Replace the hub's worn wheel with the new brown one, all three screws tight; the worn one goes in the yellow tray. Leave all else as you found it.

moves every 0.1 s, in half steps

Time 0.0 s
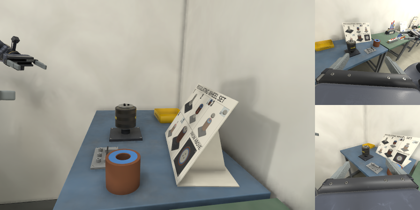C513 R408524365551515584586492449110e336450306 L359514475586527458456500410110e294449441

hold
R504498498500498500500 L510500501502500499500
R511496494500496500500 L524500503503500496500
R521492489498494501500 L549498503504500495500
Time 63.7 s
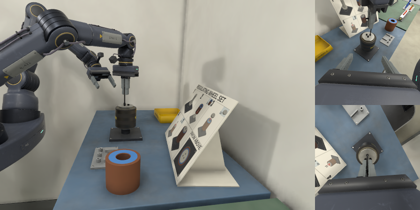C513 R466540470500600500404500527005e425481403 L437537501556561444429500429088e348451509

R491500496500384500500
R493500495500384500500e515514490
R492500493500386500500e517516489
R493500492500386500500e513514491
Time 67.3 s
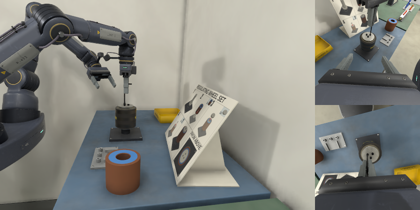C513 R467538468500600500504500600005e421477405 L437537501556561444429500429088e349451509

R495498491500612500500e489490504
R493498492500612500500
R493498492500612500500
R494498494500614500500
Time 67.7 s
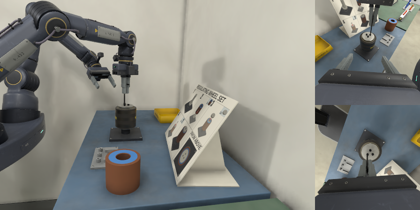C513 R466538467500600500577500564005e417474406 L437537501556561444429500429088e348451509

R493498495502610499500
R494498497502586499500
R496498497500556500500
R496506497500528500500
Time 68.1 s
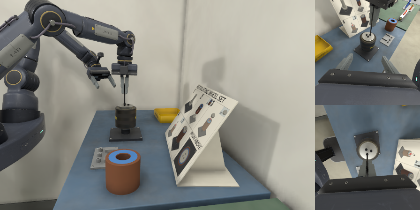C513 R466538467500600500600500504005e414472408 L437537501556561444429500429088e349451509

R498512496
R498508496500492500500
R501502497500474500500
R502500499500438500500e517512493
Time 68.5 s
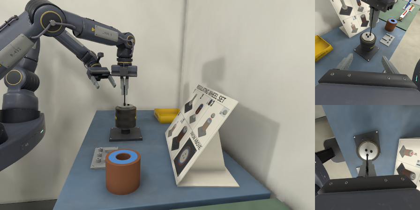C513 R466540467500600500600500509005e415472407 L437537501556561444429500429088e349451509

R504500498500402500500
R504500500500386500500
R503500501500386500500
R502500504499382498500
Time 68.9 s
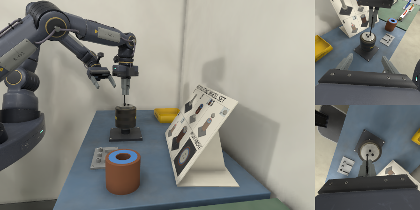C513 R467540467500600500572500570005e418475406 L437537501556561444429500429088e349451509

R502500504500382500500
R499500503500386500500e519520494
R499500503500384500500
R496500502500384500500
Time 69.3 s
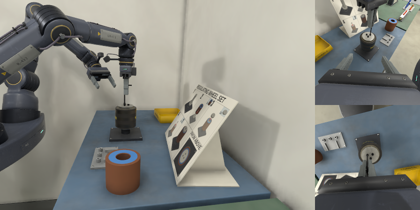C513 R467540469500600500481500598005e422479405 L437537501556561444429500429088e349451509

R495500503500382500500
R494500501500386500500
R494500501500386500500
R493500499500384500500e517516493
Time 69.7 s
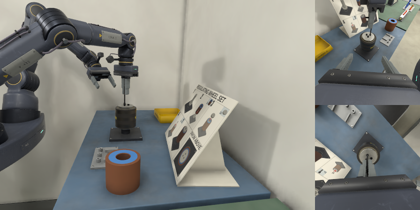C513 R466540470500600500412500547005e424481403 L437537501556561444429500429088e348451509

R492500498500386500500
R492500498500384500500
R493500495500384500500
R493500495499386498500
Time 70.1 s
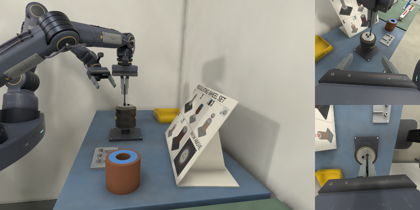C513 R465540470500600500407500463005e426483401 L437537501556561444429500429088e349451509

R493500492499384498500e515516490
R495500491500382500500
R497500490500384500500
R497500490499384498500
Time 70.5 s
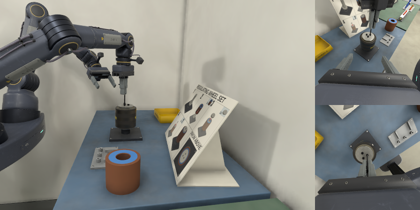C513 R464540469500600501470500405005e429486398 L437537501556561444429500429088e349451509

R499500489499386498500
R500500491500384500500
R501500490500394500500e515520494
R501500493499436498500
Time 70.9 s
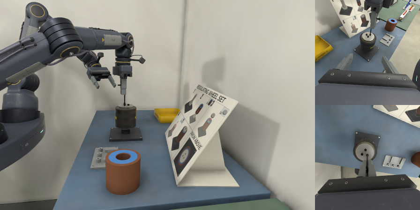C513 R464540468500600500552500415005e431488396 L437537501556561444429500429088e349451509

R500500496500478500500
hold
hold
R499492498499508498500
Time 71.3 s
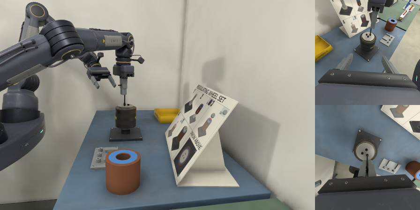C513 R464540467500600501561501420005e432489396 L437537501556561444429500429088e349451509

R497486499499520498500
R497486499499556498500
R496494502500592500500
R496498505500608500500
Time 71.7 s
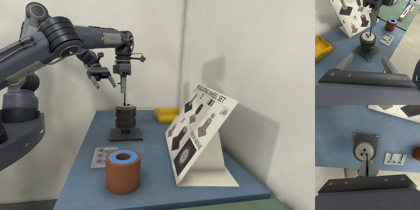C513 R464538468500600500524500403005e430487397 L437537501556561444429500429088e349451509

R497498506500614500500
R498498505500612500500e493494513
R502498504500612500500
R504498503500612500500
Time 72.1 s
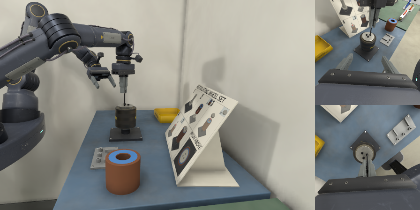C513 R464538469500600499442499418005e428484400 L437537501556561444429500429088e349451509

R503498501502612499500
R503498501502612499500
R504498500500614500500e494498510
R504498498500612500500
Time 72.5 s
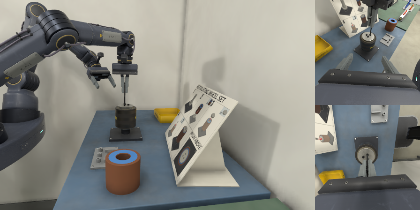C513 R465538470500600500401500490005e426482402 L437537501556561444429500429088e349451509

R503500496500612500500
R504498495500612500500
R504496495500612500500
R503498494500612500500
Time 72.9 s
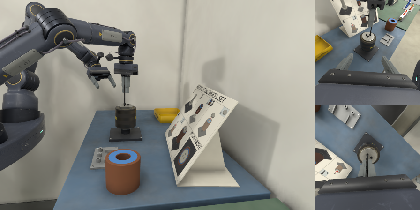C513 R466538470500600500420500560005e423480404 L437537501556561444429500429088e349451509

R502498492500612500500e494494501
R500498491500612500500
R498498492500612500500
R496498493502612499500
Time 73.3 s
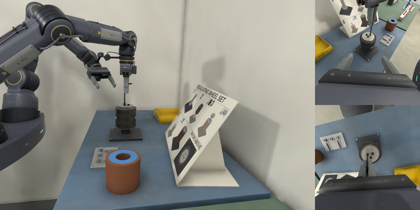C513 R467538469500600500493500600005e421477405 L437537501556561444429500429088e349451509

R495498491502612499500
R495498491500612500500
R496498493500612500500e489492506
R493498495500612500500e489492504
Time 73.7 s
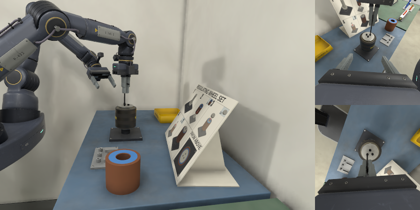C513 R467538467500600500570500571005e418474406 L437537501556561444429500429088e349451509

R492498493500608500500
R493498495500584500500
R495500498500556500500
R499506498500528500500
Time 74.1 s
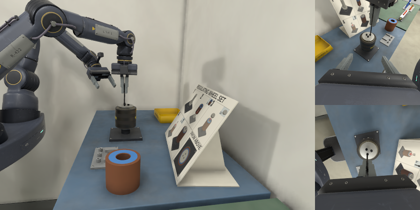C513 R465538467500600500600500505005e415472407 L437537501556561444429500429088e349451509

R499512498
R498510496500492500500
R500504496499474498500
R501500497499438498500
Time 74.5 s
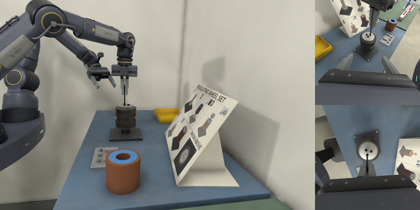C513 R466540467500600500600500510005e415472407 L437537501556561444429500429088e349451509

R504500498500404500500
R504500500500386500500
R503500501500386500500e523520492
R504500503500386500500
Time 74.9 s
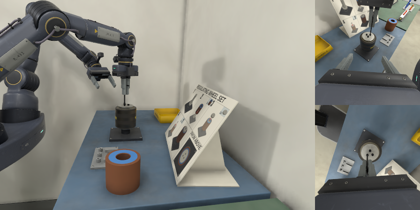C513 R467540468500600500563500577005e419475405 L437537501556561444429500429088e349451509

R502500504500384500500
R499500503500384500500
R499500503500384500500
R497500504500382500500
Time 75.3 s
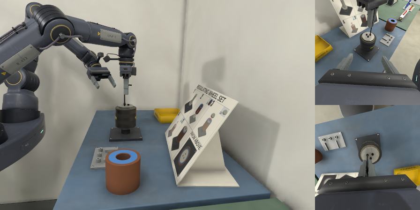C513 R467540469500600500481500598005e422478405 L437537501556561444429500429088e348451509

R495500503500384500500e518518495
R494500501500382500500
R494500501500382500500
R493500499500386500500
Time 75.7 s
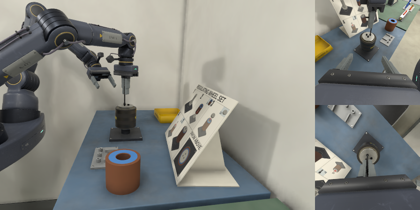C513 R466540470500600500412500548005e425481403 L437537501556561444429500429088e349451509

R492500498500384500500
R491500496500382500500
R493500495499382498500e515516490
R493500495497384499500
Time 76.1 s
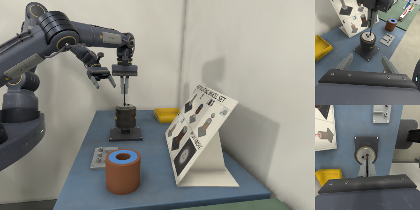C513 R465540470500600500407500462005e427483401 L437537501556561444429500429088e349451509

R493500492498386501500
R495500491500386500500
R495500491500384500500
R497500490500384500500e514516488
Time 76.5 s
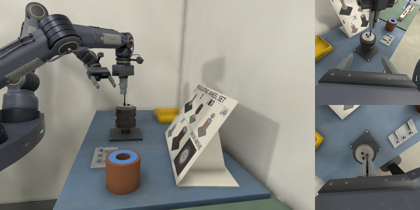C513 R464540469500600500470500405005e429485399 L437537501556561444429500429088e349451509

R497500490500386500500e515518490
R500500491500384500500e513516491
R501500493500394500500e511514494
R501500493500432500500
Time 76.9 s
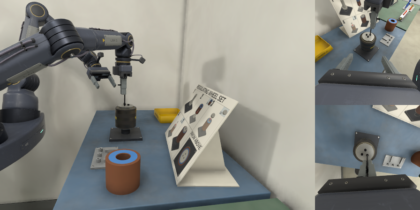C513 R464540468500600500543500410005e431489397 L437537501556561444429500429088e349451509

hold
hold
hold
R499492498500506500500
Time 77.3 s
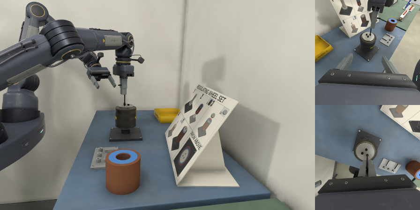C513 R464540467500600500560500420005e432489396 L437537501556561444429500429088e349451509

R497484499500518500500
R496486502499556498500
R496492502499592498500
R497498504500610500500
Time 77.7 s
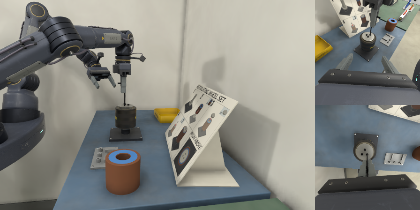C513 R464538468500600500534500406005e430486398 L437537501556561444429500429088e349451509

R498498505501612502500e493496513
R502498508500612500500
R504498507500610500500
R506498506500610500500
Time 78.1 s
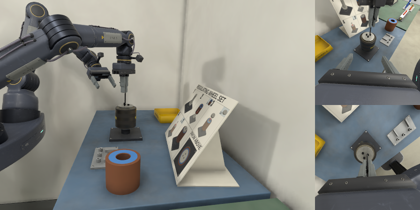C513 R465538470500600500444500417005e428485401 L437537501556561444429500429088e349451509

R507498505500612500500
R507498505499612498500e493500517
R509498504499612498500e494502515
R510500501502610499500e496500514
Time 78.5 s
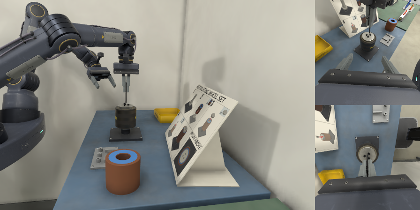C513 R467538471500600499401500487005e426484405 L437537501556561444429500429088e349451509

R509500500502612499500e493498513
R508498498500612500500e493498513
R506496499500610500500e494498515
R505498497500610500500
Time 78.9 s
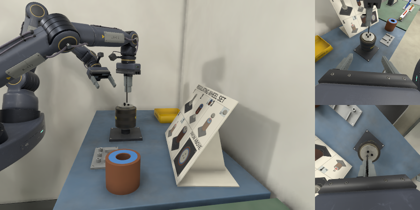C513 R469538472500600500425500566005e425483407 L437537501556561444429500429088e349451509

R505500497500612500500
R504498495502612499500
R504498495502612499500
R502498495500612500500
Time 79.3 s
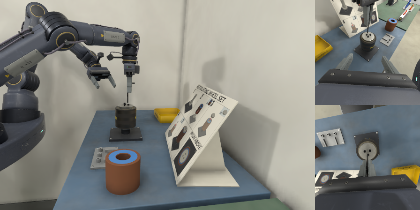C513 R470538471500600500488500599005e422481409 L437537501556561444429500429088e349451509

R502500495500612500500e497498506
R499500494500610500500
R496502493500614500500
R493500495502614499500
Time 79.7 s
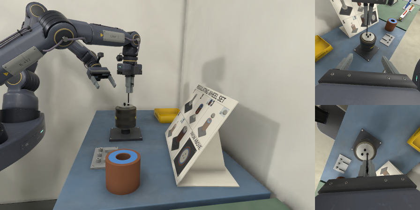C513 R471538471500600500574501567005e421480410 L437537501556561444429500429088e349451509

R491500496502612499500
R491502496500612500500
R494500497500608500500e491494505
R494500497500584500500
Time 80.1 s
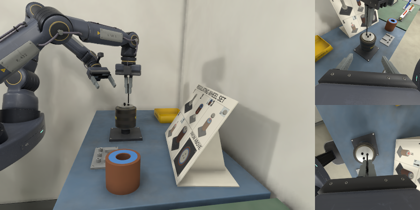C513 R469539470500600500600500491005e418477411 L437537501556561444429500429088e349451509

R495500496500556500500
R496508497500528500500
R497514499500508500500
hold
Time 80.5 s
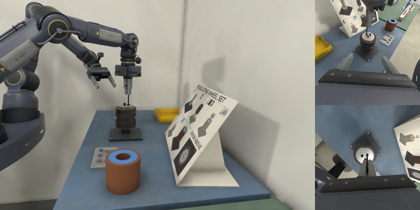C513 R469541470500600500594500465005e417476411 L437537501556561444429500429088e349451509

R498502496500492500500
R501502497500452500500
R503502496500406500500
R505502497500386500500
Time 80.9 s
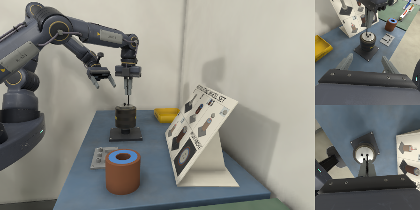C513 R469541470500600500600500498005e418477411 L437537501556561444429500429088e349451509

R506502499500380500500
R504502500500382500500
R503502501500382500500e519520494
R501502502500384500500
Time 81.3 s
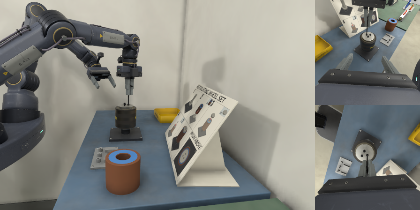C513 R471541471500600500565500576005e421480409 L437537501556561444429500429088e349451509

R501502502500380500500
R499502503500382500500
R499502503500380500500
R497502504500380500500
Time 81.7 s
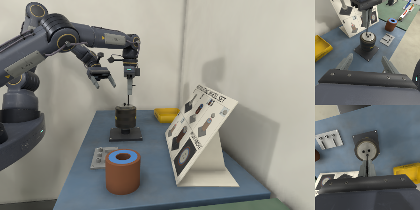C513 R471541472500600500494500600005e424483409 L437537501556561444429500429088e349451509

R495502503500380500500
R494502501500382500500e514516497
R494502501498384501500
R493502499498380501500
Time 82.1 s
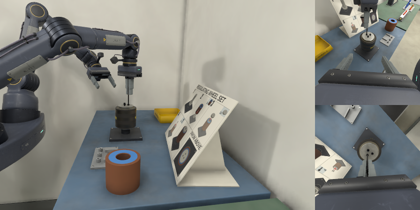C513 R470541473500600500413500549005e426486409 L437537501556561444429500429088e349451509

R492502498500382500500
R493502495500382500500
R493502495500382500500e515514490
R493502492498382501500
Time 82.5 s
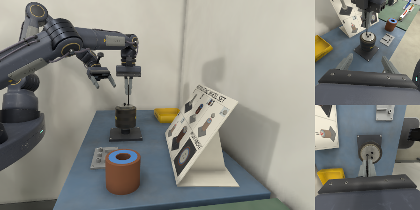C513 R469541474500600500403500474005e427487407 L437537501556561444429500429088e349451509

R493502492500384500500
R495502491500382500500
R497502490500380500500
R497502490500384500500
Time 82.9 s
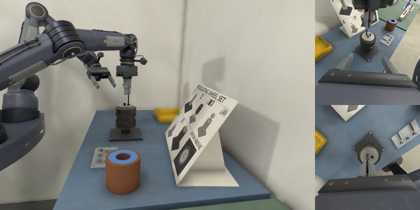C513 R468541472500600500468500405005e429488404 L437537501556561444429500429088e349451509

R499502489500384500500e512514489
R501502490500380500500e513518491
R501502490500390500500e512516493
R501502493500432500500
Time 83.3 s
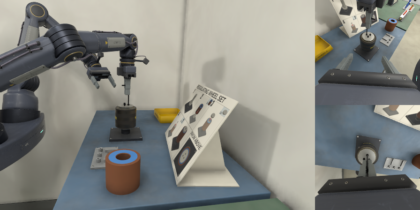C513 R468540471500600500551500414005e431491402 L437537501556561444429500429088e349451509

hold
R498502496500494500500
hold
hold
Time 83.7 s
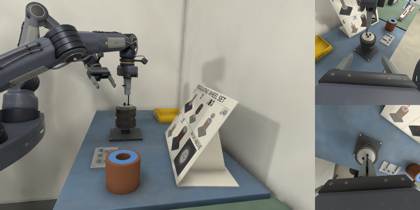C513 R468540471500600501560500420005e431491402 L437537501556561444429500429088e349451509

R498494496498506501500
R499486498498518501500
R497486499500556500500
R496492502501592497500
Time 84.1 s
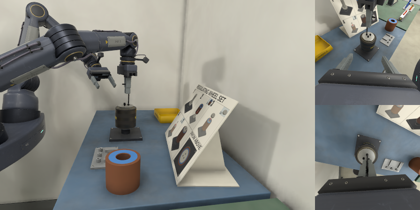C513 R468539471500600500542500409005e430490403 L437537501556561444429500429088e349451509

R497498504499606498500
R497498504500614500500
R498498505500614500500e495498512
R502498504500612500500
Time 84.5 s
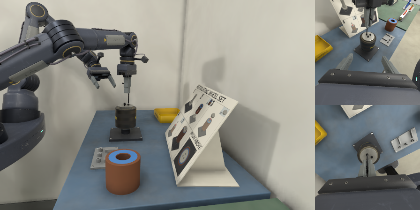C513 R468539472500600500462500408005e429488405 L437537501556561444429500429088e349451509

R504498503500614500500
R501498502502612499500
R503498501502612499500
R504498498500614500500e497502511
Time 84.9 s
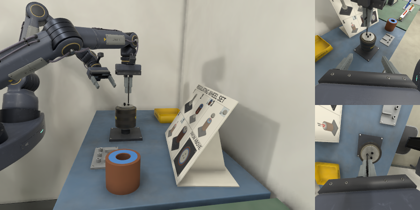C513 R469539473500600500405500469005e427486407 L437537501556561444429500429088e349451509

R504498498500612500500
R505500497500614500500
R504496495500612500500
R503498494500612500500
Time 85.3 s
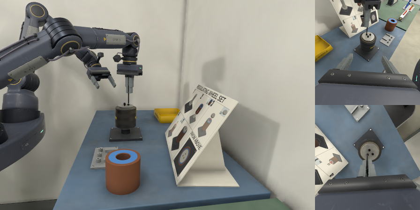C513 R470539473500600500414500551005e425485409 L437537501556561444429500429088e349451509

R503498494500612500500
R502498492500614500500
R500498491500612500500e496494497
R498498492502614499500e497492495
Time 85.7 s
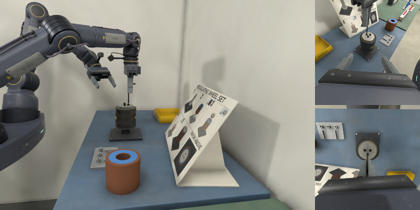C513 R471539472500600500472500596005e424484410 L437537501556561444429500429088e349451509

R498498492502612499500
R495498491500612500500
R493498492500614500500
R493498492500610500500
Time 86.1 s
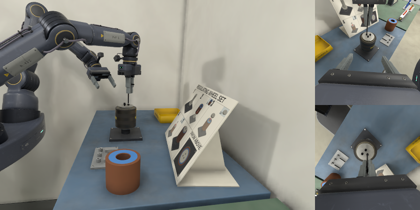C513 R471539471500600500562500579005e422481409 L437537501556561444429500429088e349451509

R494498494500614500500
R493500495500610500500e492492502
R494498497500584500500
R495500496502556499500
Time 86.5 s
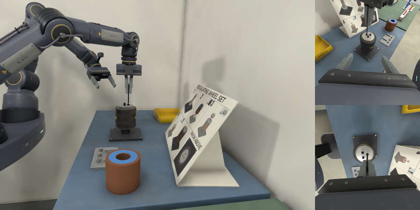C513 R470539470500600500599500513005e419478410 L437537501556561444429500429088e349451509

R496506497502528499500
R498512496500508500500
R499508498500492500500
R501502497500474500500
